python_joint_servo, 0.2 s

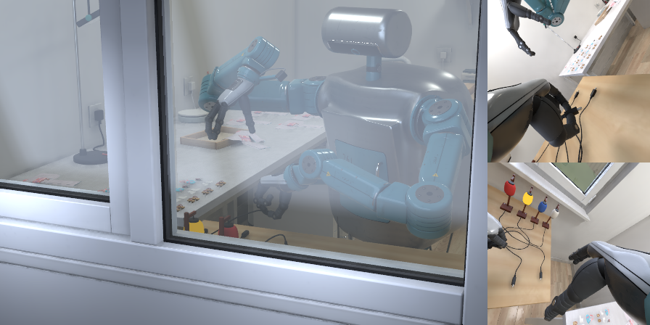R joints 98 50 -45 141 79 -115 78, 421 -202 259, 0 0 -100, 100 0 0, 96, tips 15 -12 123, 21 106 124, 4 106 125. L joints 73 39 -68 124 62 -49 -2, 455 -5 92, 21 -26 -94, -17 94 -30, 1, tips 18 -34 106, 19 -56 108, 7 -45 66. Torso joints 180. Camera 1492 1546 703, -52 -82 -25, -84 54 -1
right.servo_j([1.713, 0.876, -0.792, 2.457, 1.380, -2.011, 1.354])
right.gripper.move(0.096)
right.move_thumb(0.015, -0.012, 0.123)
right.move_index(0.021, 0.106, 0.124)
right.move_middle(0.004, 0.106, 0.125)
left.servo_j([1.266, 0.679, -1.195, 2.164, 1.081, -0.853, -0.029])
left.gripper.move(0.001)
left.move_thumb(0.018, -0.034, 0.106)
left.move_index(0.019, -0.056, 0.108)
left.move_middle(0.007, -0.045, 0.066)
torso.move(0.180)

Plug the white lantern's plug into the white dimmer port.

left.servo_j([1.283, 0.749, -1.190, 2.180, 1.160, -0.779, -0.210])
left.gripper.move(0.000)
left.move_thumb(0.018, -0.037, 0.105)
left.move_index(0.019, -0.052, 0.106)
left.move_middle(0.007, -0.045, 0.065)
